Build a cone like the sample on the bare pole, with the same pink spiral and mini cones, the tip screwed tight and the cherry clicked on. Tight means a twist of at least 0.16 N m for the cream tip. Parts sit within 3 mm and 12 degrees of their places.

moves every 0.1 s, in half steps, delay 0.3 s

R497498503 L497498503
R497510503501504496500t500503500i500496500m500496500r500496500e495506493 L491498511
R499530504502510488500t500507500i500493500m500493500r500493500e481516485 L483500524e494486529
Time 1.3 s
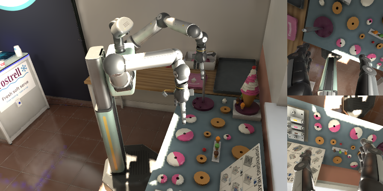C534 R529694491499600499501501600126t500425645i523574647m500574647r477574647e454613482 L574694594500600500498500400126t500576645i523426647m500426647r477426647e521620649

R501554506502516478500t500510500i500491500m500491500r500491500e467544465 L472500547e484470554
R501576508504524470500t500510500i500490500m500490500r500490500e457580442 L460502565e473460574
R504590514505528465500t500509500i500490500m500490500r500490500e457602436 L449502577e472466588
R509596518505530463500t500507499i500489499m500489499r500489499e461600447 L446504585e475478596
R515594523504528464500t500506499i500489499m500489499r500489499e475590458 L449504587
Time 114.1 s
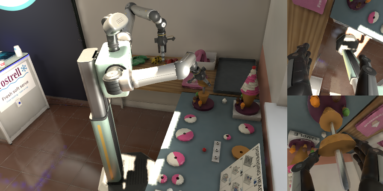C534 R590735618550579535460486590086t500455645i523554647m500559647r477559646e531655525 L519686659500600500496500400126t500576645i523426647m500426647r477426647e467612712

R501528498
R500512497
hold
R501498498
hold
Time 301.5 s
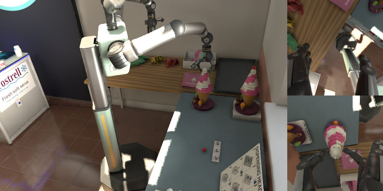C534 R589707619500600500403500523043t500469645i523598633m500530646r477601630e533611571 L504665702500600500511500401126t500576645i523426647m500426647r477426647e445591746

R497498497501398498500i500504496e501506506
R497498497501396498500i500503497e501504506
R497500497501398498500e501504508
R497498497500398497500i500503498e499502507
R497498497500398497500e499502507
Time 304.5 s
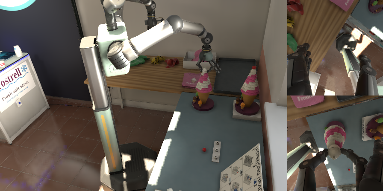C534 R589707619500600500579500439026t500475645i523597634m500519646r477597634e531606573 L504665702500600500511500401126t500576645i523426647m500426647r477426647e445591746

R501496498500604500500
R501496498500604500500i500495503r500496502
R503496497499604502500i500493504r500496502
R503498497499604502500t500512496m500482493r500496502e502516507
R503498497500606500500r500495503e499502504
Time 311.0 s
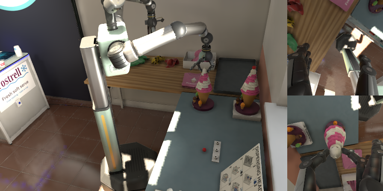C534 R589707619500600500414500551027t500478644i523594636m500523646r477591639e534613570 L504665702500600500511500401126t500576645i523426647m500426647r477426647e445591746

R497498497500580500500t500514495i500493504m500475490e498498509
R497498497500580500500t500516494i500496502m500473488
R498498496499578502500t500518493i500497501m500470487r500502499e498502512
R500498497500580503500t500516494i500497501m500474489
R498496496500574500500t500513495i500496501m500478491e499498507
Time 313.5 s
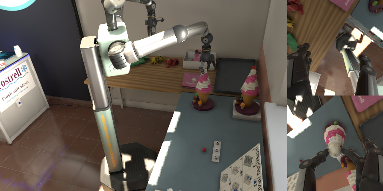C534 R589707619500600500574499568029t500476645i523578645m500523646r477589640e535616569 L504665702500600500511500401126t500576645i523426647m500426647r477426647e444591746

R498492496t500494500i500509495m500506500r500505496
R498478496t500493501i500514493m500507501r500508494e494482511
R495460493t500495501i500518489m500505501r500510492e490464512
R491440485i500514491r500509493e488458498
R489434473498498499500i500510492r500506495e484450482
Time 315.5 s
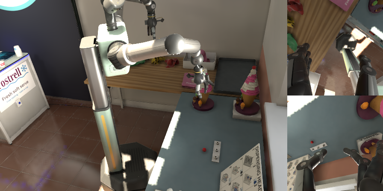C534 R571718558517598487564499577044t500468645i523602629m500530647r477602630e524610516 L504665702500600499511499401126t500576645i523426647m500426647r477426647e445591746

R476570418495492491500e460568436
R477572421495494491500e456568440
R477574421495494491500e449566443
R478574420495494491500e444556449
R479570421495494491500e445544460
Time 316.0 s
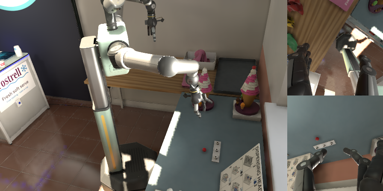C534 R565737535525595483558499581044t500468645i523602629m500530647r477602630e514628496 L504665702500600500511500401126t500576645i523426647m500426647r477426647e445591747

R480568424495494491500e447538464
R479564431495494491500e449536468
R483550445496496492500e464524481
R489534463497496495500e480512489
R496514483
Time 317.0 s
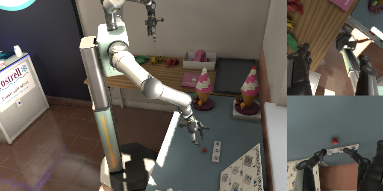C534 R557763507536591478552500586044t500468645i523602629m500530647r477602630e493646480 L504665702500600500511500401126t500576645i523426647m500426647r477426647e445591746

hold
hold
R499498504
hold
R499498504
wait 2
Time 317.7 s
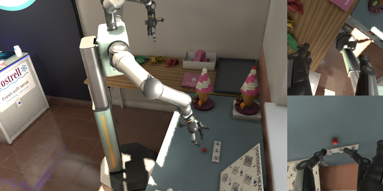C534 R557763507536591478552500586044t500468645i523602629m500530647r477602630e493646480 L504665702500600500511500401126t500576645i523426647m500426647r477426647e445591746

hold
R504516495t500503500m500497500
R513534490t500506499i500499501m500492499
R519548487t500502500i500501500m500499500e519528515
R521552487t500504499i500500501m500495499
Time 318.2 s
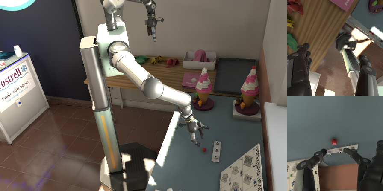C534 R557763507536591478552500586044t500469645i523602629m500530647r477602630e493646480 L504665702500600500511500401126t500576645i523426647m500426647r477426647e445591746

R516546487t500499500i500501500m500502500
R511532493501500498500
R504516498
hold
hold
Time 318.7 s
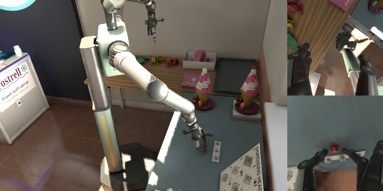C534 R562777503536591478552500586036t500472645i523602629m500526646r477602630e499653485 L504665701500600500511500401126t500576645i523426647m500426647r477426647e445591746

R498500499
Rt500501500m500499500
R498498499t500504500m500496500
Rt500508500m500492500
Rt500511500m500490500
Rt500511500m500489500
Rt500501500m500498500
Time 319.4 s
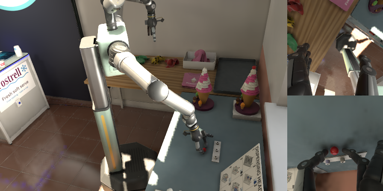C534 R562778503536591478552500586034t500473645i523603629m500525646r477602630e499653485 L504665702500600500511500401126t500576645i523426647m500426647r477426647e445591746

Rt500506498i500496503m500490496r500498501
Rt500510495i500494505m500482492r500495504
Rt500506497i500494505m500490496r500494505
R497496500t500507498i500494505m500491497r500494505
R497492500i500494505r500494505
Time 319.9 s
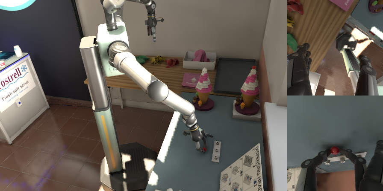C534 R562778503536591478552500586017t500481644i523600632m500516646r477600631e499653485 L504665702500600500511500401126t500576645i523426647m500426647r477426647e445591746

R500488500i500493505r500493505
R500486500i500493504m500490497r500493504
R499478502i500493504r500494504
R497468503i500493504r500493504
R494448513500498500500i500493504r500493504
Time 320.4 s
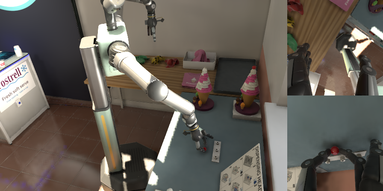C534 R563776503536591478552500586017t500481644i523590639m500516646r477590639e498652484 L504665702500600500511500401126t500576645i523426647m500426647r477426647e445591746

R492428529500494500500i500493503r500496502
R488422547500492500500t500507498m500488496r500497502
R485424563500490500500t500509497i500496501m500486494r500497501
R483428571499488502500t500511496m500483493r500498501e513478506
R482432576499486502500t500512495i500499501m500481492e523478513
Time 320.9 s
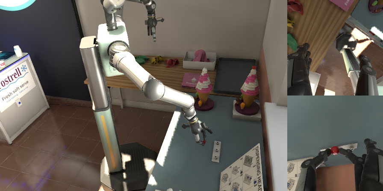C534 R561761510537591480548499588017t500481644i523579644m500516646r477583643e493647480 L504665701500600500511500401126t500576645i523426647m500426647r477426647e445591746

R482432579499486502500t500514495m500479491r500498501
R481430580500486500500t500515494m500477489
R479430579500486500500r500499500
R479430579499488502500t500516494m500476489r500499500
R484432580499488502500r500499500
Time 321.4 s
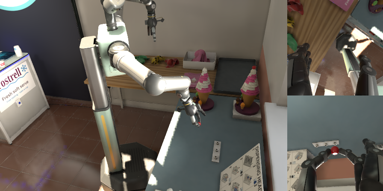C534 R557741531540591485536499593016t500482644i523578645m500516646r477579645e498641482 L504665702500600500511500401126t500576645i523426647m500426647r477426647e445591746

R490432582500486500500e562454551
R496434584500486500500e565428566
R501436587499486502500e563414578
R507440586499484502500t500513495m500480491e552422579
R514442587500484500500t500508497i500499500m500487495r500499500e540428577
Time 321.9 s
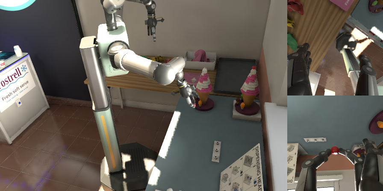C534 R555724551541590490525499597016t500482644i523578645m500516646r477578645e508634490 L504665702500600500511500401126t500576645i523426647m500426647r477426647e445591746

R520446586500484500500t500506498m500490497e533434579
R529448588500484500500e529450575
R534454588502486501500i500501500m500489496r500501500e525468567
R541458588502486501500e524478566
R548462583501484498500e520484563
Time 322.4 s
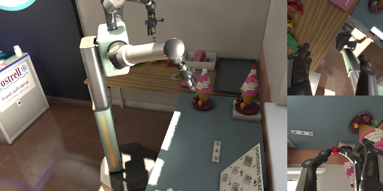C534 R561707577542590496509500600017t500482644i523577645m500517646r477576645e524611515 L504665702500600500511500401126t500576645i523426647m500426647r477426647e445591746

R549464582501484498500
R554464583500486500500
R555468581500486500500
R552468579503486500500
R547470572503488500500t500507497m500487495
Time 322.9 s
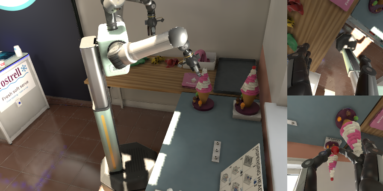C534 R575697601542591501495501600017t500482644i523578645m500516646r477578645e530606533 L504665702500600500511500401126t500576645i523426647m500426647r477426647e445591746

R535476555501490498500t500506498m500489496e504494555
R522484536501492498500
R509490515
hold
R498498496
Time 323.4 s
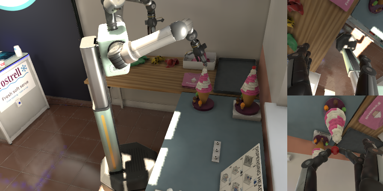C534 R587691619541591506485500599017t500482644i523578645m500516646r477578645e532605548 L504665702500600500511500401126t500576645i523426647m500426647r477426647e445591746

hold
hold
hold
hold
hold
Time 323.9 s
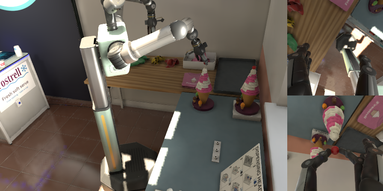C534 R588691619542591507484499599017t500482644i523578645m500516646r477578645e532605548 L504665702500600500511500401126t500576645i523426647m500426647r477426647e445591746

R498498496
hold
hold
hold
R498498496
R498498493
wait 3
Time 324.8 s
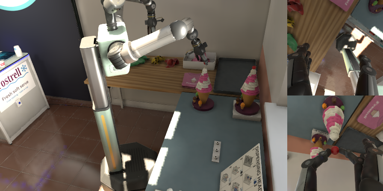C534 R588691619542591507484500599017t500482644i523578645m500516646r477578645e532605548 L504665702500600500511500401126t500576645i523426647m500426647r477426647e445591746

R497510497
R497520497
R498526499
R497526500
R498520499
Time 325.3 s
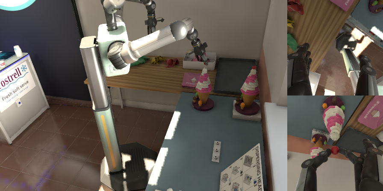C534 R588692619542591507484500599017t500482644i523578645m500516646r477578645e532606548 L504665702500600500511500401126t500576645i523426647m500426647r477426647e445591746

R497512497
R497506497
Rt500507497m500487495
Rt500506498m500488496
hold
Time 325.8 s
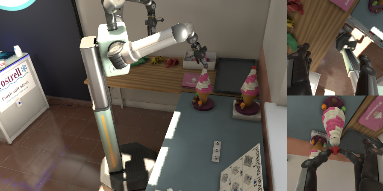C534 R588697619542591507484499599017t500482644i523578645m500516646r477578645e533609548 L504665702500600500511500401126t500576645i523426647m500426647r477426647e445591746

hold
R498504496
R498508496
R498510496
R498514496t500508497m500486494
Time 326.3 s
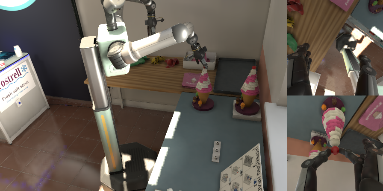C534 R588698619542591507484499599017t500482644i523578645m500516646r477578645e533609548 L504665702500600499511499401126t500576645i523426647m500426647r477426647e445591746

Rt500510497m500483494
Rt500511496m500481492
Rt500513495m500479491
Rt500514495m500476490
Rt500515494m500475489
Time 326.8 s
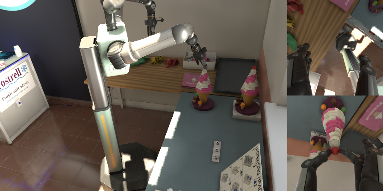C534 R588699619542590507484499599016t500482644i523578645m500516646r477578645e534610548 L504665702500600499511499401126t500576645i523426647m500426647r477426647e445591746

R499506494
R499502494m500476489
R499498494
R499494494
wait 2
R498496496t500511496m500481492
R498498496t500504499m500493498
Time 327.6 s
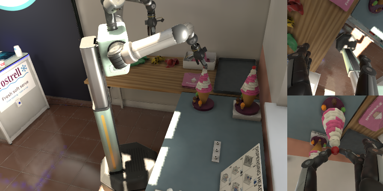C534 R588699619541591507484499599016t500483644i523578645m500516646r477578645e534609548 L504665702500600500511500401126t500576645i523426647m500426647r477426647e445591746

Rt500499500m500501500
hold
Rt500499500
Rt500499500m500500499
R500496497t500497500m500502500
R500492497t500493500i500508496m500506500r500508496
R497476497t500489500i500514492m500511500r500514492
R495458496t500487500i500519488m500512500r500516490e492476501
R491442495t500486500i500513491m500512500r500513491e487466497
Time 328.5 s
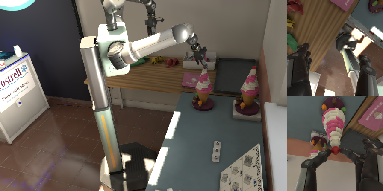C534 R588699619542591507484500599022t500480644i523578645m500520646r477578645e533609548 L504665702500600500511500401126t500576645i523426647m500426647r477426647e445591746

R482438488t500487500i500511492m500511500r500510493e486466489
R457452470t500488500i500507494m500511500r500507495e484472466
R436474452r500505496e483480448
R423488442i500502498r500504497e480482439
R420494440t500497500e472470443
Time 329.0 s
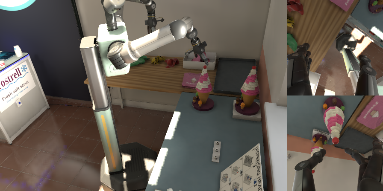C534 R585685617542591507484499599056t500463645i523599632m500537646r477597633e530601544 L504665702500600499511499401126t500576645i523426647m500426647r477426647e445591746

R423500442e471472450
R433500453i500501500e477486458
R450502467
R468500479
R485500487
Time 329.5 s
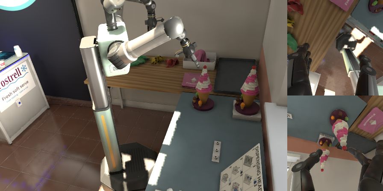C534 R564683603542590508484499599069t500456645i523602629m500543646r477603629e522594528 L504665702500600500511500401126t500576645i523426647m500426647r477426647e445591746

hold
hold
R497498497
hold
hold
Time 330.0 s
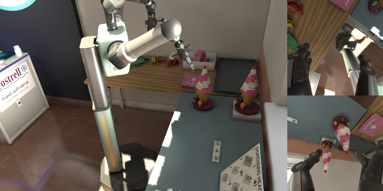C534 R559683599541591507484499599069t500456645i523603629m500543646r477603629e521594525 L504665702500600500511500401126t500576645i523426647m500426647r477426647e445591746

hold
hold
hold
hold
hold
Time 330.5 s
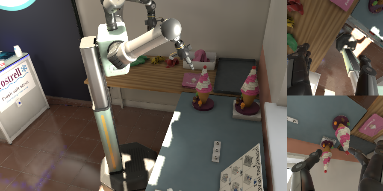C534 R559683599541591507484499599069t500456645i523603629m500543646r477603629e521594525 L504665702500600500511500401126t500576645i523426647m500426647r477426647e445591746

hold
hold
hold
hold
hold
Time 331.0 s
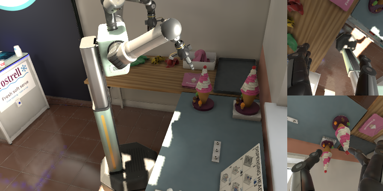C534 R559683599541591507484499599069t500456645i523603629m500543646r477603629e521594525 L504665702500600500511500401126t500576645i523426647m500426647r477426647e445591746

done
